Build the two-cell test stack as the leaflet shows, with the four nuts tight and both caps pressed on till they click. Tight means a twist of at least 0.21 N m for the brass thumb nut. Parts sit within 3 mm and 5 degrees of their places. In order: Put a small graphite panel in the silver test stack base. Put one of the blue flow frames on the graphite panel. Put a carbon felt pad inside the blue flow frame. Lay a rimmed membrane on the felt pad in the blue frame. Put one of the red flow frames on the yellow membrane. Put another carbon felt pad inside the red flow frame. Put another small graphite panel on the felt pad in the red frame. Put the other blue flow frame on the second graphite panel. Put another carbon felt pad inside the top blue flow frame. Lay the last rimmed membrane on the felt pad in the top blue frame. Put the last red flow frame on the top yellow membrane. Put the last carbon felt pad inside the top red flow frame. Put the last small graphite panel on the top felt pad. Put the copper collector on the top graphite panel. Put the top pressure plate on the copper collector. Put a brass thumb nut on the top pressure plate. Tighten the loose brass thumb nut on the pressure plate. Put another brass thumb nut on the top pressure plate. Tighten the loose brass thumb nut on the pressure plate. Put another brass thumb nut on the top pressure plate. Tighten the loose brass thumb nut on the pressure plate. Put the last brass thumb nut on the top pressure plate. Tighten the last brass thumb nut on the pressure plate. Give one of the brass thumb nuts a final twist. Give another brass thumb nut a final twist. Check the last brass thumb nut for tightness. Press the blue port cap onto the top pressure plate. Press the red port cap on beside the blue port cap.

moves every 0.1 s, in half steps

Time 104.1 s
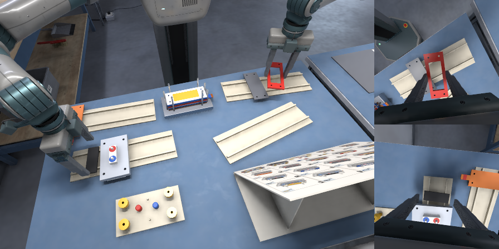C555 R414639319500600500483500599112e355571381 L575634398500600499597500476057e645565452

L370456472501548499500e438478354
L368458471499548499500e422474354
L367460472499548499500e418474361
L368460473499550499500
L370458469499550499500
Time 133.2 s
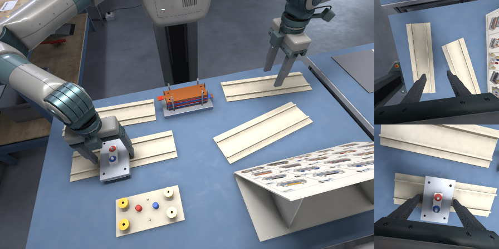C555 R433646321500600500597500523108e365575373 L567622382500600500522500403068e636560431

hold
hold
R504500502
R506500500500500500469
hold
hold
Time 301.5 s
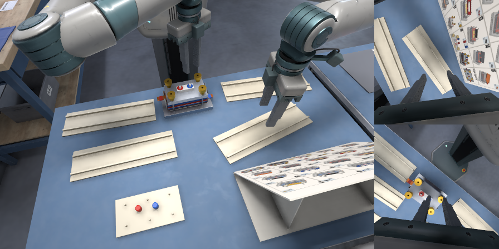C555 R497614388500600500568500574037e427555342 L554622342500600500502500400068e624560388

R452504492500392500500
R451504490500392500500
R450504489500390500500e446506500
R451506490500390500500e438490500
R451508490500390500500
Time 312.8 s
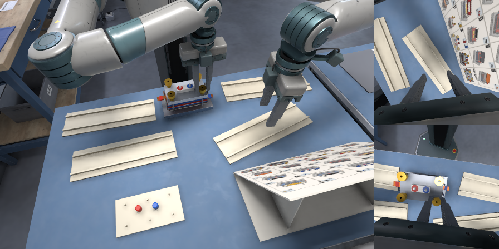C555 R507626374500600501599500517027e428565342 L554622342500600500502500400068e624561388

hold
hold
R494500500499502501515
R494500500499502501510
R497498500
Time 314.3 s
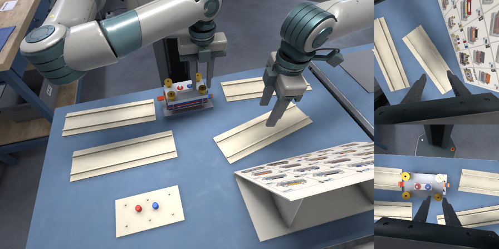C555 R505619371500600500599500513037e427562342 L554622342500600500502500400068e624561388

R461466403500498500500
R454494380500498500494
R450516373
R448524371
R447528373499498499500
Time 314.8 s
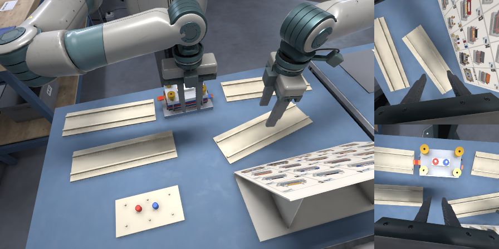C555 R496619345500600501599500514034e413561341 L554622342500600500502500400068e624561388

R446532374
R446534374497498500500
R450532373
R453530373497498500500
R453526376
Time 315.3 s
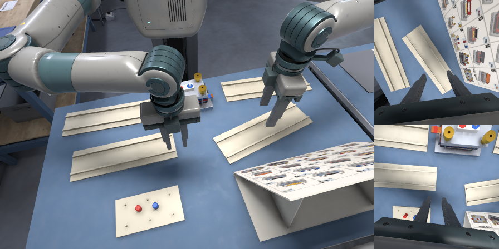C555 R485626317500600501599500515034e405565342 L554622342500600500502500400068e624561388

R447528378497498500500
R442530380497498500500
R441534381
R445532383497498500500
R456534400
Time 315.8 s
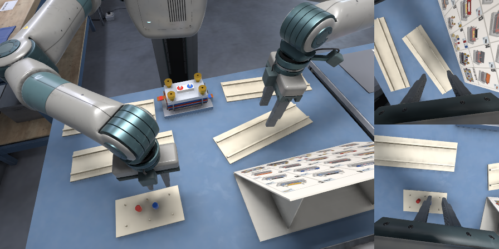C555 R473633291500600501599500516034e405568342 L554622342500600500502500400068e624561388

R466534420
R479528449
R490516474
hold
hold
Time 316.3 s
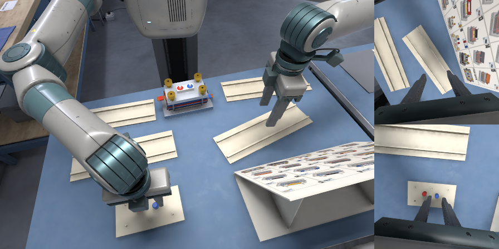C555 R470638282500600501599500517034e409570342 L554622342500600500502500400068e624561388

hold
hold
R499502501
R498518504
R498536507
R500548508
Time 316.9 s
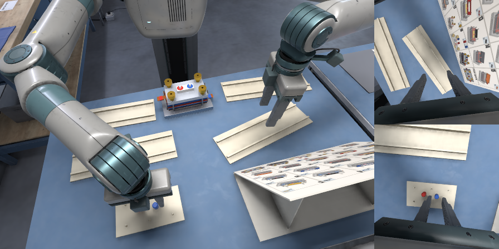C555 R470641282500600500599500517034e409572342 L554622342500600500502500400068e624561388

R498548507
R498534504
hold
hold
hold
R496498504
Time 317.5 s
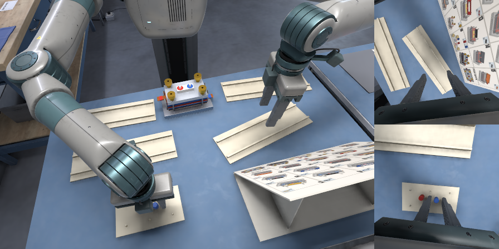C555 R470648283500600500599500517034e409575342 L554622342500600500502500400068e624561388

R494498503500500500466
hold
hold
hold
R497494503
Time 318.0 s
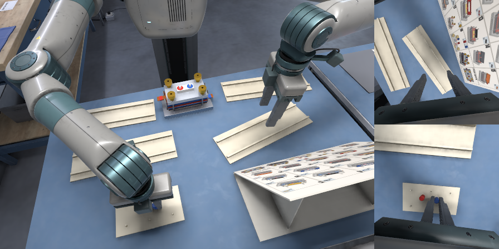C555 R470648283500600500599500517015e408575342 L554622342500600500502500400068e624561388

R499474501
R501454507499498499500
R507444529499486499500
R514450560500472500500
R522456590500458500500
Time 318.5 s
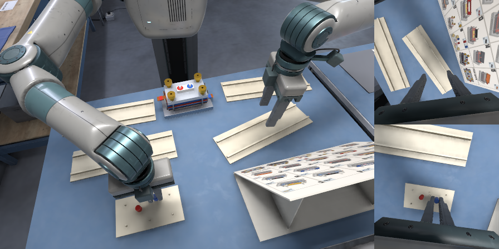C555 R471639288500600499596500527015e405571342 L554622342500600500502500400068e624561388

R528460612503448500500
R534460621503444500500
R533460623503440500500
R533460623503440500500
R533462626503440500500
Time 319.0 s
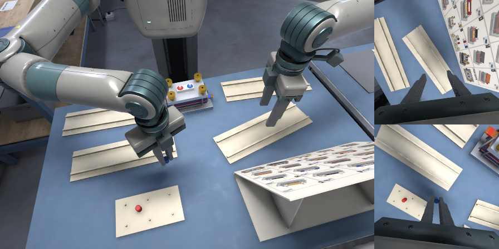C555 R479631313500600499577501564015e399568343 L554622342500600500502500400068e624561388

R532464628503440500500
R532466628503440500500
R530468629503440500500
R529466630503440500500
R527464629503440500500
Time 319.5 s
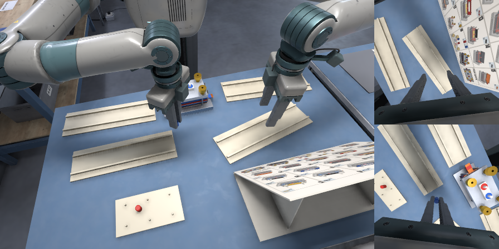C555 R486624340500600499542501591015e400564342 L554622342500600500502500400068e624561388

R529462630503440500500
R530462629501440501500
R532464628501440501500
R531470623503442500500
R527476616503446500500
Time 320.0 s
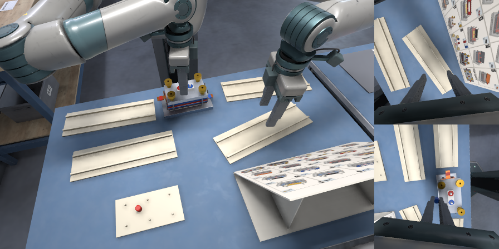C555 R492617367500600499499501600015e411560341 L554622342500600500502500400068e624561388

R522490596503456500500
R515504573501466499500
R512520546501478499500
R506530527500486500500
R502524514
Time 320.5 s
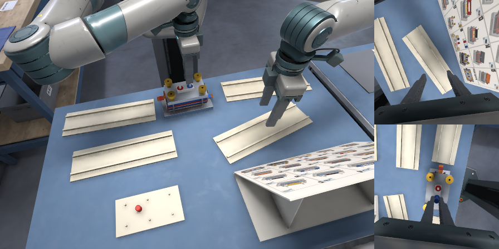C555 R495619379500600500479500598015e420561341 L554622342500600500502500400068e624561388

hold
hold
R500500503
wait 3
R500502500
R501504499
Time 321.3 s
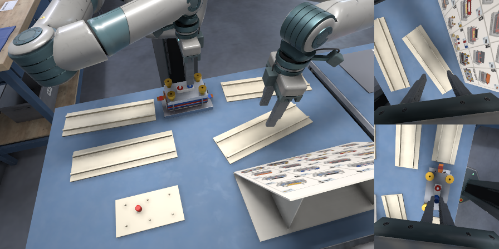C555 R496621379500600500478500598015e421562341 L554622342500600500502500400068e624561388

R501506499
R500506500
R500506503
R498506504
R500506503
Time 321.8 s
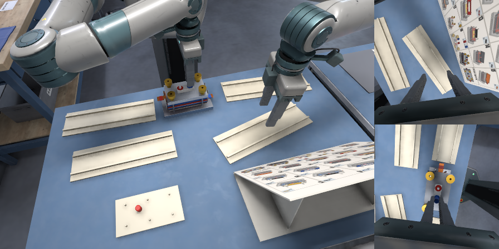C555 R496622379499600500478500598015e422563341 L554622342500600500502500400068e624561388

hold
hold
hold
R500504503
R500508503
R500512503
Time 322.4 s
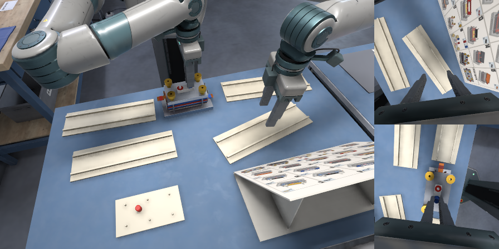C555 R496624379499600500478500598015e422564341 L554622342500600500502500400068e624561388

R500512503
R498514504
R498516504
R498516504501500499500
hold
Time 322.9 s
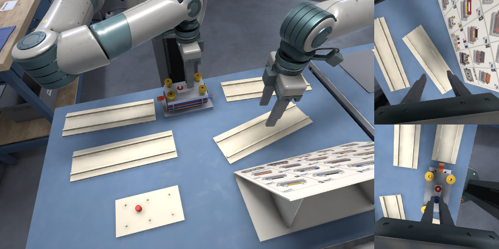C555 R496624379500600499478501598015e421565341 L554622342500600500502500400068e624561388

hold
R500506503
R500496503
R500494503
hold
hold
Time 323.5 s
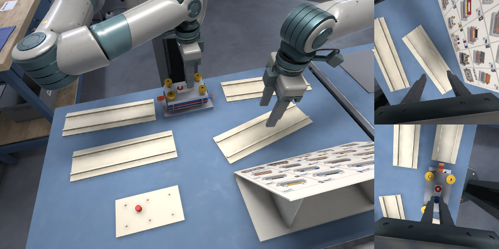C555 R496624379500600500478500598015e421565341 L554622342500600500502500400068e624561388

hold
hold
R500494503500500500514
R500494503500500500510
hold
hold
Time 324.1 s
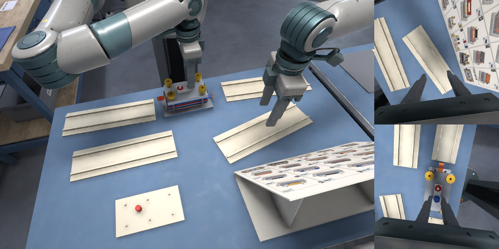C555 R496623380499600500478500598029e421564341 L554622342500600500502500400068e624560388

R497496500
R496476493500500500506
R491454481500500500509
R477446448
R463454415
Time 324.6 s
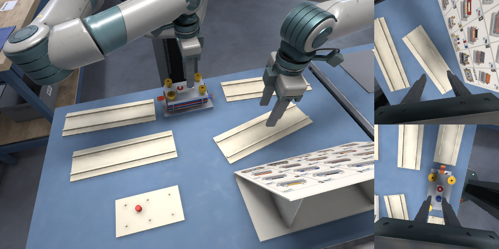C555 R495618376500600500478500598034e419560341 L554622342500600500502500400068e624561388

R450480388
R447502381
R449518384
R452524387
R453526386
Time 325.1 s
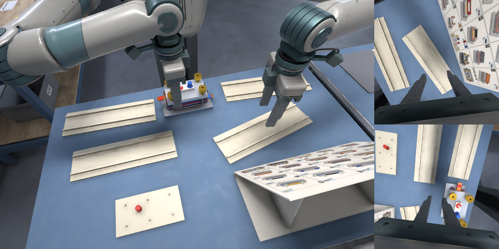C555 R485617351500600501478499598034e402562342 L554622342500600500502500400068e624561388

R452528381
R451526380
R451528380
R454530377
R457532377
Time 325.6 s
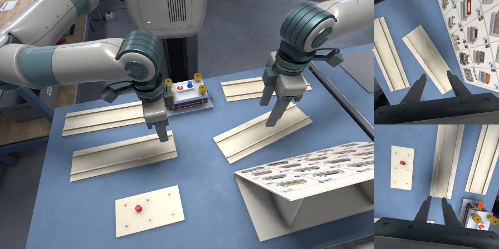C555 R475624325499600501478499598034e393566344 L554622342500600500502500400068e624561388

R455530379
R454526380
R452526381
R454526383
R455532384
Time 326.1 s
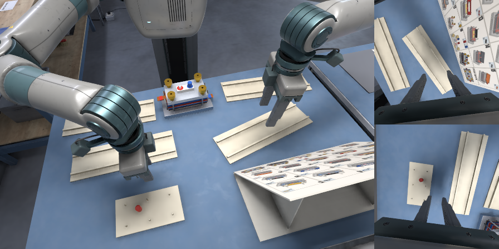C555 R466630299500600501478499598034e394568344 L554622342500600500502500400068e624561388

R459536392
R466538412
R474538435
R486526464
R494512484
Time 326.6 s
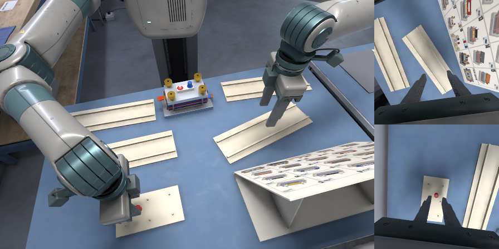C555 R459638281500600501478499598034e400571343 L554622342500600500502500400068e624561388

hold
hold
hold
hold
R495516507
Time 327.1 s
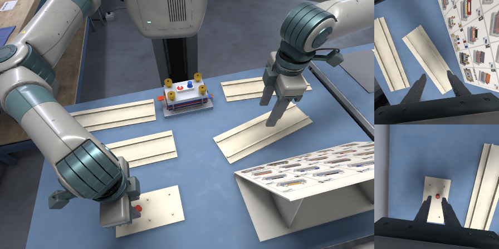C555 R459639280499600500478500598034e400571343 L554622342500600500502500400068e624561388

R494532511
R494546511
R495546507
R497532503
hold
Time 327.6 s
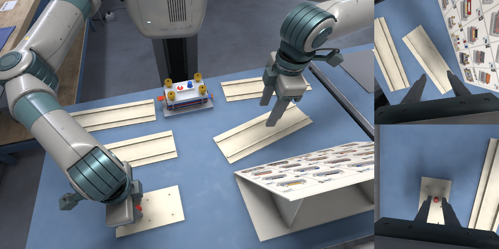C555 R458647281499600500478500598034e399576343 L554622342500600500502500400068e624561388

hold
hold
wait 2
R498500504499502499466
hold
hold
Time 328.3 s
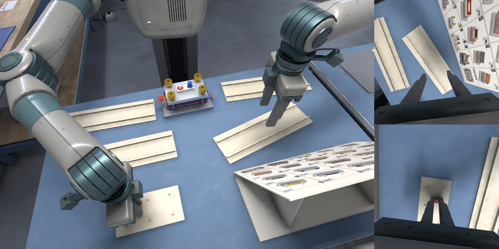C555 R458648281500600500479500598014e399576343 L554622342500600500502500400068e624561388

R499498501
R499492501
R499472501
R500450508
R508444533
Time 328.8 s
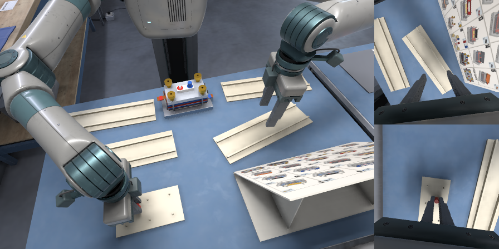C555 R458643282500600499479501598014e398575343 L554622342500600500502500400068e624561388

R519448566
R529456598
R532458619
R533460629
R534460633
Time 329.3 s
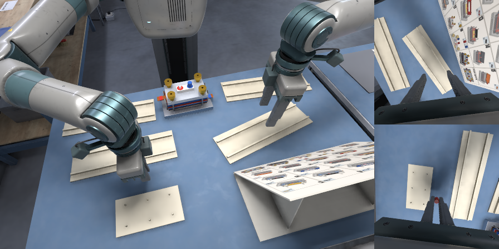C555 R465633303500600498479502598014e390571345 L554622342500600500502500400068e624561388

R536458635
R536454635
R536454632
R537456631
R536460629
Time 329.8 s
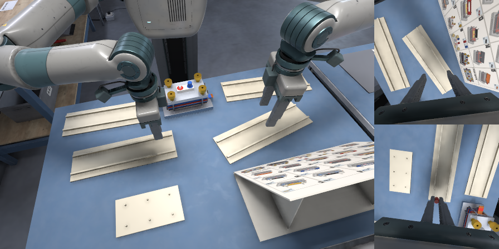C555 R473624331500600499479501598014e389567345 L554622342500600500502500400068e624561388

R535460628e533476492
R535458628503498500500e539474489
R539456629e550468490
R539456629
R539462629503500500500
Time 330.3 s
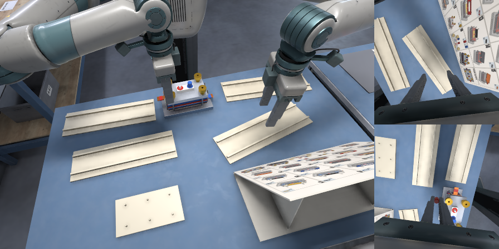C555 R481616358500600499478501598014e397561343 L554622342500600501502501400068e624561388

R534474618
R527488602
R520506579
R515520559
R511532539
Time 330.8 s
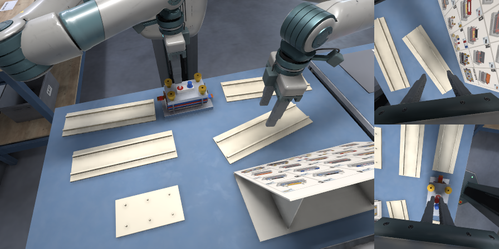C555 R486615376500600500479500598014e410558342 L554622342500600500502500400068e624561388

R507538523
R502528511
hold
hold
hold
R500502500
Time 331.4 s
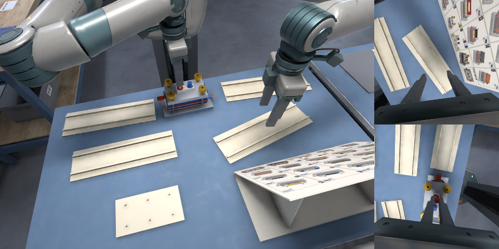C555 R487620378500600500478500598014e412562341 L554622342500600500502500400068e624561388

R500504497
hold
R497502500
R497504503
R498506504
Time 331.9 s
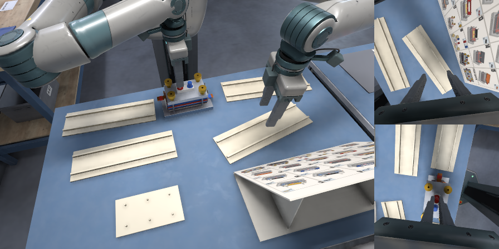C555 R487621377500600500478500598014e411563341 L554622342500600500502500400068e624561388

R498510504
R497510503
hold
R497504503
hold
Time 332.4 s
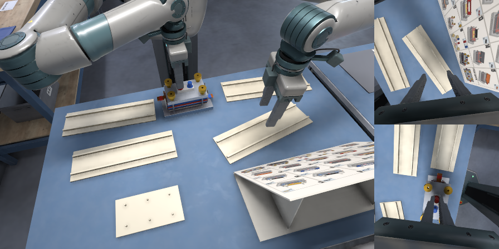C555 R487623378500600500478500598014e411564341 L554622342500600500502500400068e624561388

hold
hold
R497504503
R497508503
R497512503
R497512503
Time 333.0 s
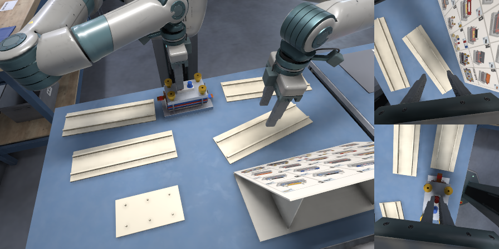C555 R487624377500600500478500598014e411565341 L554622342500600500502500400068e624561388

R499514501
R498516504
hold
hold
R498506504
R500500506
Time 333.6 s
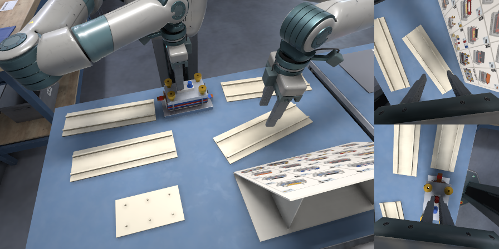C555 R487624377500600500478500598014e411565341 L554622342500600500502500400068e624561388

R500498506
hold
hold
R500498506500500500514
R500498506501500499511
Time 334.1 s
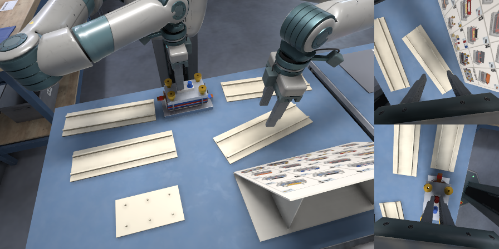C555 R487624378500600500478500598028e412565341 L554622342500600500502500400068e624561388

R500498503
hold
R497494500500500500500
R494474503
R490450504500500500525
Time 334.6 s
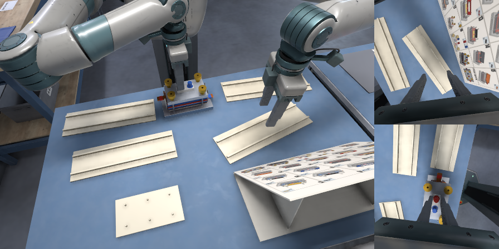C555 R487623378500600500478500598025e411564341 L554622342500600500502500400068e624561388

R476422506
R458404511
R434406516
R415424523
R421458523
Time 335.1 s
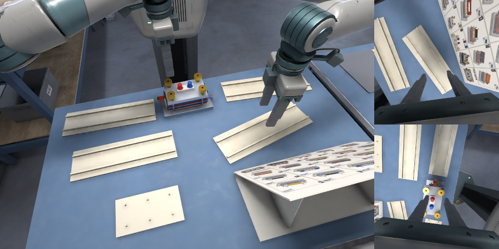C555 R478605380501600500479500598050e402552343 L554622342500600500502500400068e624561388

R437486519
R464502514
hold
hold
hold
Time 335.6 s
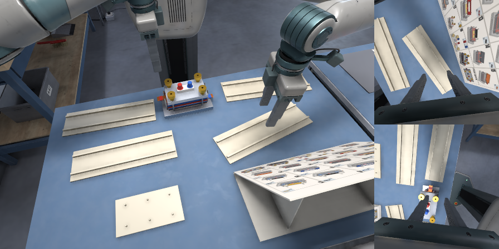C555 R470604382500600500478500598050e396551344 L554622342500600500502500400068e624561388

hold
hold
hold
R499498501
hold
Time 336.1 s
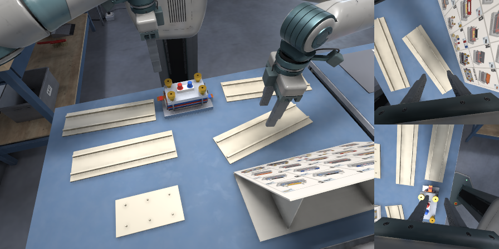C555 R470604382500600501478499598050e396551344 L554622342500600500502500400068e624561388

hold
hold
hold
hold
hold
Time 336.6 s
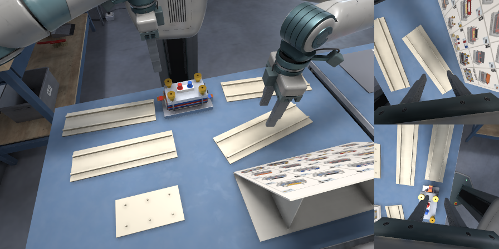C555 R470604382500600501478499598050e396551344 L554622342500600500502500400068e624561388

done
